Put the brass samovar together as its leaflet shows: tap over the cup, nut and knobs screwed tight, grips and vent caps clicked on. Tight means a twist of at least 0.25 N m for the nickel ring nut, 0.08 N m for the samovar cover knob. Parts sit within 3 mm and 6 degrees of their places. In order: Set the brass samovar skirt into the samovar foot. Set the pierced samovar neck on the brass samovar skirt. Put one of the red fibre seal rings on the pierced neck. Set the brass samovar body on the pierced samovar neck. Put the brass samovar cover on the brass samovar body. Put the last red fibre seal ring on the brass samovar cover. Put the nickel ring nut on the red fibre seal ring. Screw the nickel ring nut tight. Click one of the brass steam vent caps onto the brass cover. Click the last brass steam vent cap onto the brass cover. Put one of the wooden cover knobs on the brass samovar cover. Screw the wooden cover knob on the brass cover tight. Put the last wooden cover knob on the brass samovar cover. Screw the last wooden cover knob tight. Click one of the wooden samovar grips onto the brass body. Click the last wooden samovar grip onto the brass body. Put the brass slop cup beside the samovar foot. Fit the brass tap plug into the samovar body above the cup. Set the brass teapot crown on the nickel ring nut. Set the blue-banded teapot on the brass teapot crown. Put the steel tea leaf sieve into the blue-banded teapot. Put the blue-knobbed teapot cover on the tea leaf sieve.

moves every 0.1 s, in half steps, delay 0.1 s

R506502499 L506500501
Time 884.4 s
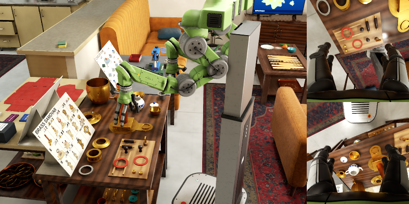C529 R524710679500600500453500412126t518426647i518574647m482574647r482426647e600674687 L462708588497600499546502589126t518574647i518426647m482426647r482574647e540670597

R498496500500500502500
R487482507503500503500
R471466517506500507500
R455448527507500513500
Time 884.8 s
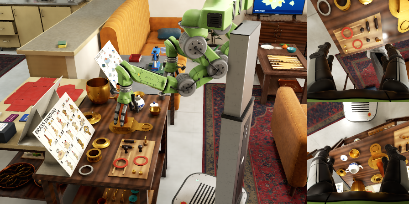C529 R520706681497600502453500412126t518426647i518574647m482574647r482426647e597673686 L462708588497600499546502589126t518574647i518426647m482426647r482574647e541670597

R444432533508500517500
R437424539510500518500
R433422540510500518500
R434422542511500520500
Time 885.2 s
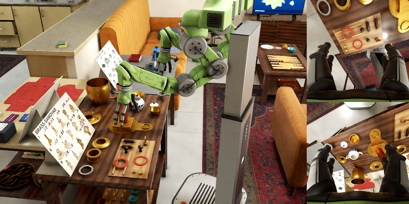C529 R505691689485599508453500412126t518426647i518574647m482574647r482426647e586667685 L462708588497600499546502589126t518574647i518426647m482426647r482574647e541670597

R433418546513500520500
R431408547513500522500e398474511
R433398540510500524500e399470515
R438398543508500525500e404468518
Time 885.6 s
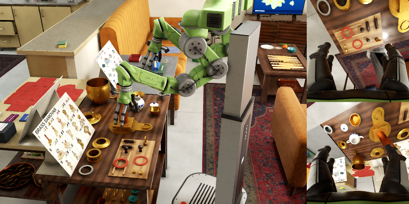C529 R489676699474595515453501412126t518426647i518574647m482574647r482426647e572662686 L462709588498600499546502589126t518574647i518426647m482426647r482574647e541670597

R447402553509500522500
R457408563511500522500
R465414572511500522500
R475424578511500520500 L508500500
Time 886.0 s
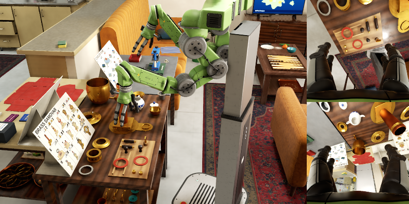C529 R476656713460589521453500412126t518426647i518574647m482574647r482426647e560655690 L462708588497600499546502589126t518574647i518426647m482426647r482574647e541670597

R482426584511500520500
R489426587511500520500
R491428588513500520500
R493428588513500520500
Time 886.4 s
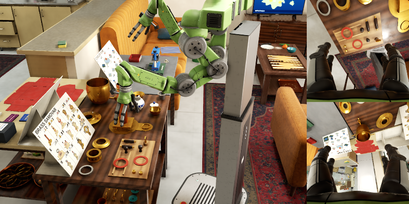C529 R471640732448581527454500411126t518426647i518574647m482574647r482426647e553651699 L462708589498600499546502589126t518574647i518426647m482426647r482574647e541670597

R494428590511500520500
R492428590511500520500
R491432586510502518500
R493434584510502518500
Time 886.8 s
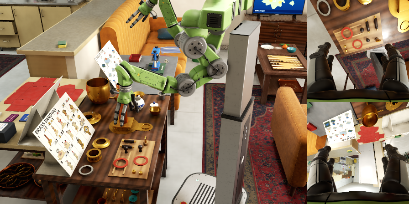C529 R467625751438572533453500412126t518426647i518574647m482574647r482426647e546645710 L462708589498600499546502589126t518574647i518426647m482426647r482574647e541670597

R494442573510500516500
R497452558507500515500
R499466541505500511500
R502478526504500507500
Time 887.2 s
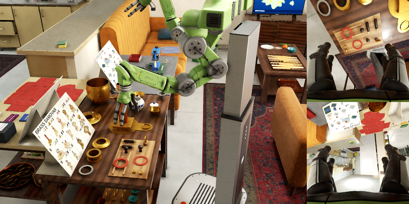C529 R465614765432564536453500412126t518426647i518574647m482574647r482426647e543640720 L462708589497600499546502589126t518574647i518426647m482426647r482574647e541670597

R503490512
R504498501
hold
hold
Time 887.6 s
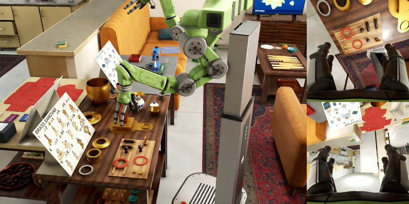C529 R464612767431562536453500411126t518426647i518574647m482574647r482426647e543640721 L462708589498600499546502589126t518574647i518426647m482426647r482574647e541670597

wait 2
R508502498
R510502498
R510504498
hold
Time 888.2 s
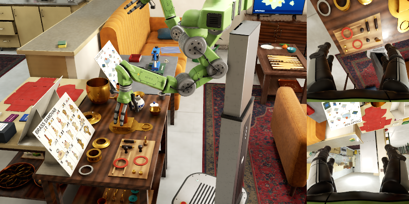C529 R465612767431562536453500411126t518426647i518574647m482574647r482426647e543640721 L462708589498600499546502589126t518574647i518426647m482426647r482574647e541670597

R507502496
hold
hold
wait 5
B501499504
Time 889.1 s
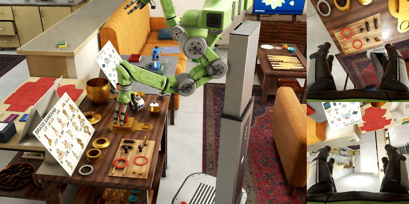C529 R465612767431562536453500411126t518426647i518574647m482574647r482426647e543640721 L462708589497600499546502589126t518574647i518426647m482426647r482574647e541670597

B502495516
B504490533
B507486548
B509483559
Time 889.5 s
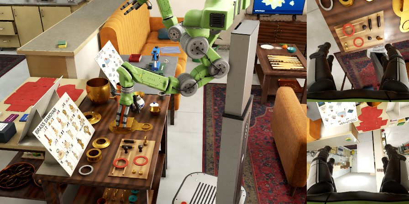C529 R453612759428562530462500408126t518426647i518574647m482574647r482426647e536640721 L467708581498600499538502592126t518574647i518426647m482426647r482574647e544670597

B509482565
B509482565
B509483560
B507485550
